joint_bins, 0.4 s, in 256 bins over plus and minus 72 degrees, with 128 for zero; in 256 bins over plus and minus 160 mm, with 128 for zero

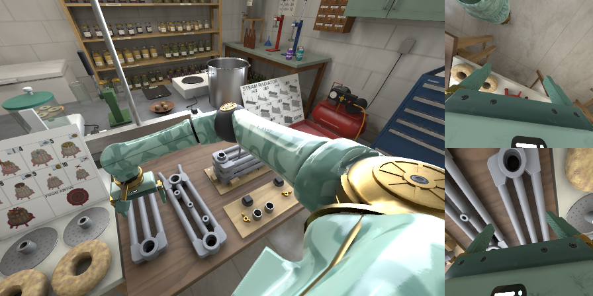R joints 88 23 -98 81 110 -92 110, 527 -105 78, -1 0 -100, 38 93 0, 110. L joints -15 82 48 134 161 -146 101, 298 399 289, -1 -1 -100, -1 100 -1, 110. Torso joints 307. Base. Head -46 40. Camera 137 -61 580, 53 -55 -65, -72 -69 0

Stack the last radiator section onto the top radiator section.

122 120 128 118 123 131 119 255 128 128 128 128 128 128 128 255 128 128 128 128 128 128
